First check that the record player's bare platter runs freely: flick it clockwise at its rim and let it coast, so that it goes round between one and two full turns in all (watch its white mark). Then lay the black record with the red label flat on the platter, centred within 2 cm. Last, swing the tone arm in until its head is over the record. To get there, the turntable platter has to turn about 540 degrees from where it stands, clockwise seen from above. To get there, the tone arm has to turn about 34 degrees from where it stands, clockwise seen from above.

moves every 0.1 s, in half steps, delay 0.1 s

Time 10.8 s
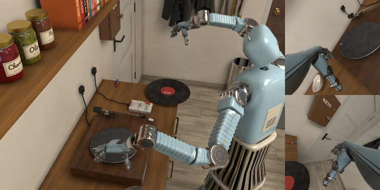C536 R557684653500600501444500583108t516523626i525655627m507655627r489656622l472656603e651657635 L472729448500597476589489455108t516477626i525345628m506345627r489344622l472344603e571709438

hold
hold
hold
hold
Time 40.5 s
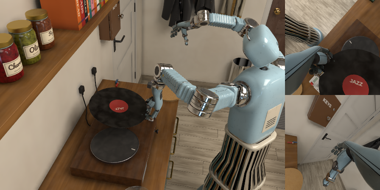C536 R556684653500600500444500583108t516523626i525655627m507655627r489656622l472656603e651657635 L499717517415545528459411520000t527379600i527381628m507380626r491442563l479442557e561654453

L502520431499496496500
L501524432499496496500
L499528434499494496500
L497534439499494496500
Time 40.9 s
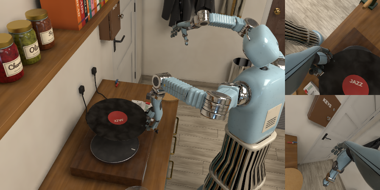C536 R556684653500600500444500583108t516523626i525655627m507655627r489656622l472656603e651657635 L499722501416548524455413519000t527379600i527381628m507380626r491442563l479442557e570653449

L495538452497496494500
L495540466497498494500
L496538479497498494500e489508500
L499534487499500496500
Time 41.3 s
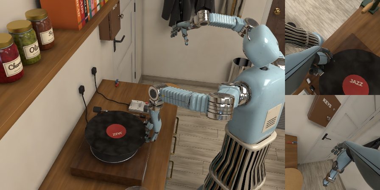C536 R556684653500600500444500583108t516523626i525655627m507655627r489656622l472656603e651657635 L498731492418552521451415519000t527379600i527381628m507380626r491442563l479442557e569653449

L497526491
L500518494499500499500
hold
hold
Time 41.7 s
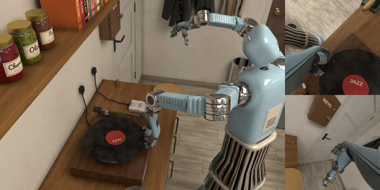C536 R556684653500600500444500583108t516523626i525655627m507655627r489656622l472656603e651657635 L497736490419555521449416520000t527379600i527381628m507380626r491442563l479442557e568654449

hold
hold
hold
hold
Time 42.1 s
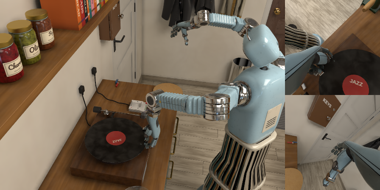C536 R556684653500600500444500583108t516523626i525655627m507655627r489656622l472656603e651657635 L498736490419555521449417520000t527379600i527381628m507380626r491442563l479442557e568654449

hold
L503508500501500499500
L503516500500500497500
L500518500499500496500
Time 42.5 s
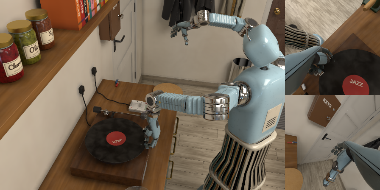C536 R556684653500600500444500583108t516523626i525655627m507655627r489656622l472656603e651657635 L498738490420556521447417520000t527379600i527381628m507380626r491442563l479442557e567654450

L497516500499500496500
L497512500497500491500
L497508500497500489500
L496506501497500486500
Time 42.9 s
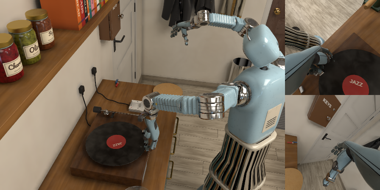C536 R556684653500600501444500583108t516523626i525655627m507655627r489656622l472656603e651657635 L497742490424562520442422521000t527379600i527381628m507380626r491442563l479442557e562655452

L496506501496500482500
L496506501496500479500
L496506501496500479500
L494506500495500480500
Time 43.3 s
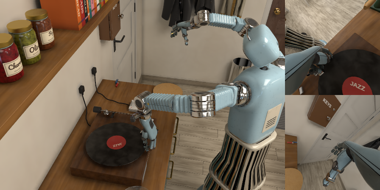C536 R556684653500600501444500583108t516523626i525655627m507655627r489656622l472656603e651657635 L497744490435574518430432523000t527378599i527383628m507382626r491442563l479442557e555657456

L493506501495500480500
L494506503495500480500
L496504501495500480500t500499499
L497504500496500482500
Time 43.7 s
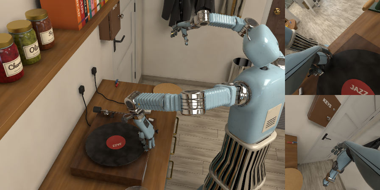C536 R556684653500600501444500583108t516523626i525655627m507655627r489656622l472656603e651657635 L496746490447584516420445525000t527378599i527384628m507384625r491442563l479442557e547659462

L497504500497500486500
L499502501497500491500t500498498
hold
hold
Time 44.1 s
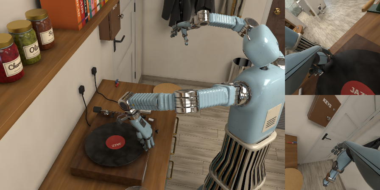C536 R556684653500600500444500583108t516523626i525655627m507655627r489656622l472656603e651657635 L495747491454588514416452526000t526378599i527386627m507384625r491442563l479442557e543660466

hold
L506500497t501499498
L510502499
L516502496
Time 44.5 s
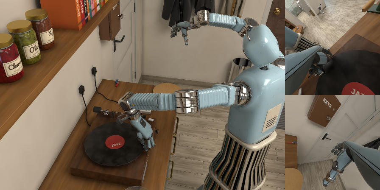C536 R556684653500600500444500583108t516523626i525655627m507655627r489656622l472656603e651657635 L496747490454587514417452526000t527378599i527386627m507384625r491442563l479442557e544660465

L520502495
L526502495
L531502495
L535498493
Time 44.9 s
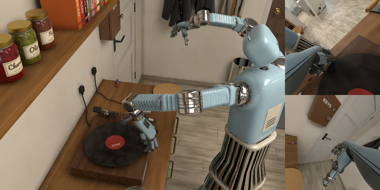C536 R556684653500600500444500583108t516523626i525655627m507655627r489656622l472656603e651657635 L501747489453587514417451526000t527378599i527386627m507384625r491442563l479442557e547659462

L535494493
L530486493
L523480495
L514476497
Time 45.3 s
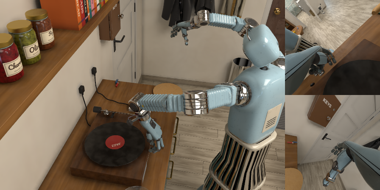C536 R556684653500600500444500583108t516523626i525655627m507655627r489656622l472656603e651657635 L508745488453587514417451526000t527378599i527386627m507384625r491442563l479442557e552657459

L508476500
L504484499
L503494500
hold
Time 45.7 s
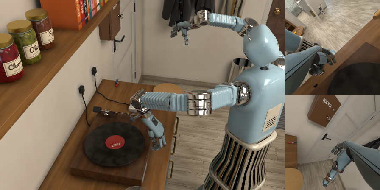C536 R556684653500600500444500583108t516523626i525655627m507655627r489656622l472656603e651657635 L509741488454587514417451526000t527378599i527386627m507384625r491442563l479442557e554656457

hold
L501494510
L501490521
L501484533500498500500
L499480542
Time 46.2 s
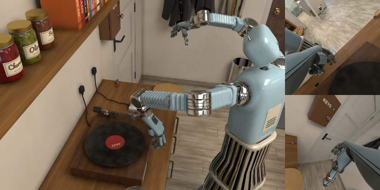C536 R556684653500600501444500583108t516523626i525655627m507655627r489656622l472656603e651657635 L509740491454588514416452526000t527378599i527386627m507384625r491442563l479442557e552656458

L501476555500496503500
L501474566500494503500
L499476576500494503500
L496482582501496501500
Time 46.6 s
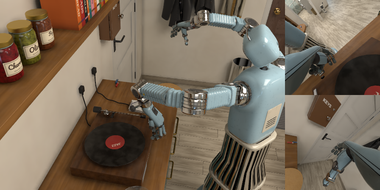C536 R556684653500600501444500583108t516523626i525655627m507655627r489656622l472656603e651657635 L509735504452587512416450523000t527378599i527386627m507384625r491442563l479442557e547658463

L496490585501494501500
L495494586500492503500
L495496586501492504500
L495498586503490503500
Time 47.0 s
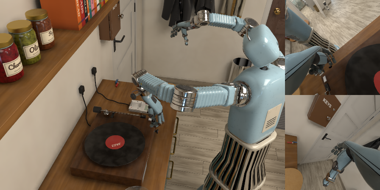C536 R556684653500600501444500583108t516523626i525655627m507655627r489656622l472656603e651657635 L507732522450586509416449519000t527378599i527386627m507384625r491442563l479442557e537661473

L492500586503490503500
L485502585501490504500
L479506579500492503500
L475508569501492501500
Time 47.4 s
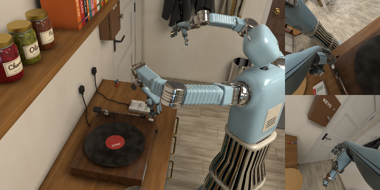C536 R556684653500600501444500583108t516523626i525655627m507655627r489656622l472656603e651657635 L505733541448585506416447512000t527378599i527386627m507384625r491442563l479442557e529666486

L468510548e481510549
L464510526501498501500
L467506512
L475504502
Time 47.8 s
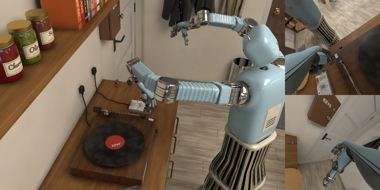C536 R556684653500600501444500583108t516523626i525655627m507655627r489656622l472656603e651657635 L497735550448585504415448509000t527378599i527386627m507384625r491442563l479442557e526668496

hold
L497500497
hold
hold
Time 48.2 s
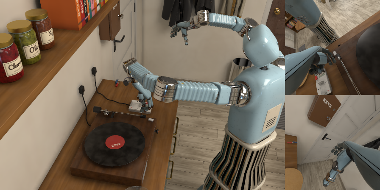C536 R556684653500600500444500583108t516523626i525655627m507655627r489656622l472656603e651657635 L495735550447585505416447509000t527378599i527386627m507384625r491442563l479442557e525668496

L497498494
L496498487
L496500482500504500500
L497500480500508500500
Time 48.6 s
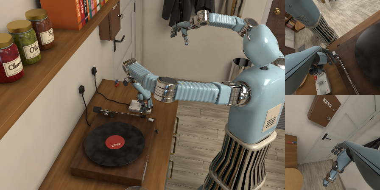C536 R556684653500600500444500583108t516523626i525655627m507655627r489656622l472656603e651657635 L494735548447585505416447509000t527378599i527386627m507384625r491442563l479442557e526668495

L497498477500510500500
L497498477500510500500
L498500475500512500500
L496500473500514500500
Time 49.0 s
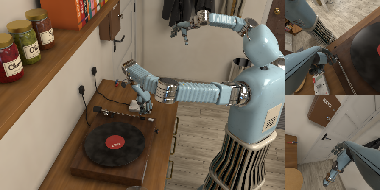C536 R556684653500600500444500583108t516523626i525655627m507655627r489656622l472656603e651657635 L493735544448585509417447516000t527378599i527386627m507384625r491442563l479442557e527668492

L493498473500516500500
L493500473500516500500
L492500472500514500500
L492498472500514500500
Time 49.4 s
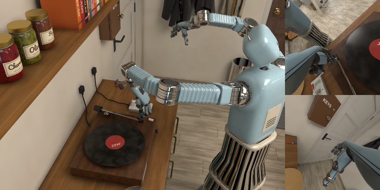C536 R556684653500600500444500583108t516523626i525655627m507655627r489656622l472656603e651657635 L492735538449585515419447525000t527378599i527386627m507384625r491442563l479442557e528667488

L492498474499514501500
L490500476499514501500
L489500474500514500500
L489498474499514499500
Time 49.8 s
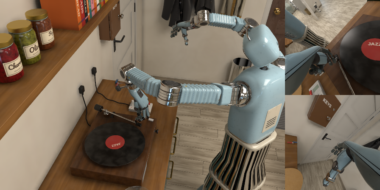C536 R556684653500600500444500583108t516523626i525655627m507655627r489656622l472656603e651657635 L489735533451585521422447534000t527378599i527386627m507384625r491442563l479442557e529666486

L488498476500514500500
L488500479500512500500
L489500480499512501500
L490500481499510501500
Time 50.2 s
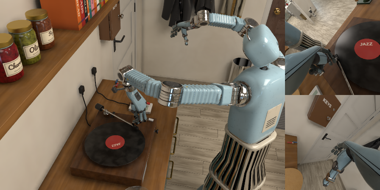C536 R556684653500600500444500583108t516523626i525655627m507655627r489656622l472656603e651657635 L487735528454585526426447542000t527378599i527386627m507384625r491442563l479442557e530666484

L492500486500508500500
L493500490500506500500
L496500493500506500500
L497498494
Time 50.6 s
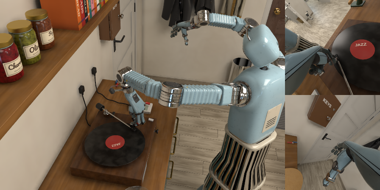C536 R556684653500600500444500583108t516523626i525655627m507655627r489656622l472656603e651657635 L485736525455585528429447546000t527378599i527386627m507384625r491442563l479442557e530666484

hold
hold
hold
L508494509
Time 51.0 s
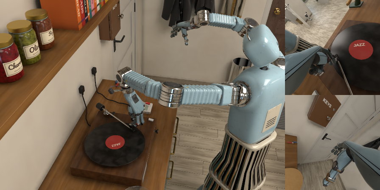C536 R556684653500600500444500583108t516523626i525655627m507655627r489656622l472656603e651657635 L484735525456585529429447547000t527378599i527386627m507384625r491442563l479442557e530666484

L515484516
L524468516
L531454515
L539440515501502501500
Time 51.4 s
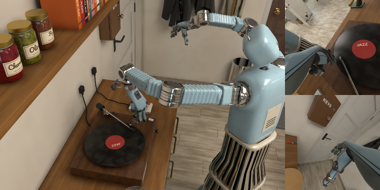C536 R556684653500600500444500583108t516523626i525655627m507655627r489656622l472656603e651657635 L489729528456585529430447547000t527378599i527386627m507384625r491442563l479442557e531665483

L541436513501502504500
L528460509
L511486503
hold
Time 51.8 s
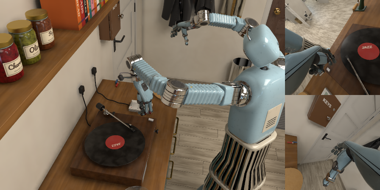C536 R557684653500600500444500583108t516523626i525655627m507655627r489656622l472656603e651657635 L495720530454584530431445548000t527378599i527386627m507384625r491442563l479442557e533662480

hold
hold
hold
L530480510507506510500t494526521i498500500m500502502r498486538l500489531
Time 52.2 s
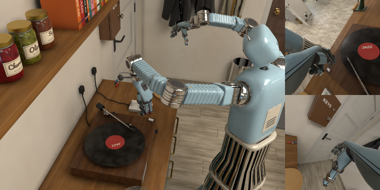C536 R556684653500600500444500583108t516523626i525655627m507655627r489656622l472656603e651657635 L495720530454584530431446548000t527378599i527386627m507384625r491442563l479442557e533662480

L558460519512510519500t490566529i500488500m500490502r496442559l494447551
L575454522514512523500t491567526i501480500m500478502r495425552l491426545
L576462526515512521500t495561511i499469500m500473500r499429523l493427520
L566474525513510516500t498545500i498473500m500473500r502459503l497448495
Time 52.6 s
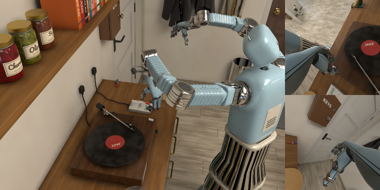C536 R557684653500600500444500583108t516523626i525655627m507655627r489656622l472656603e651657635 L508711535444572542445431547065t517446629i527366628m507364628r487371625l471371612e539659471

L555482522510508513500t499530497m500481499r502478498l501474492e513502482
L544490516507506510500i500490499r501486497
L531494512506504506500t500506498r500491498l501498498
L517496506
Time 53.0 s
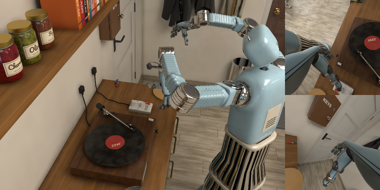C536 R556684653500600500444500583108t516523626i525655627m507655627r489656622l472656603e651657635 L518708539440564548454424545108t516476627i525346627m507345627r489346623l472347606e542659468

Li500499500m500499500r500498500
Lt500500499
hold
hold
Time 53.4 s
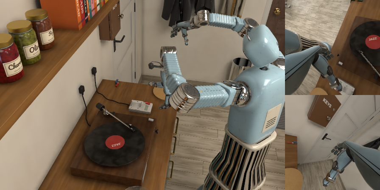C536 R556684653500600500444500583108t516523626i525655627m507655627r489656622l472656603e651657635 L518708540441565548453424545108t516475626i525345627m507345627r489344623l472347605e542659468

Lt500502500
hold
hold
hold
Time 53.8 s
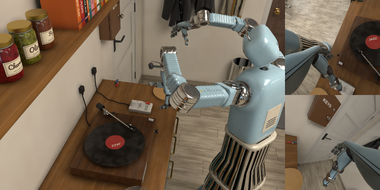C536 R556684653500600500444500583108t516523626i525655627m507655627r489656622l472656603e651657635 L518708540441565548453424545108t516477626i525345627m507345627r489344623l472346605e542659468

hold
hold
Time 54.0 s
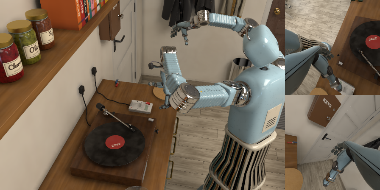C536 R556684653500600500444500583108t516523626i525655627m507655627r489656622l472656603e651657635 L518708540441565548453424545108t516477626i525345627m507345627r489344623l472346605e542659468

Ll500498498
done
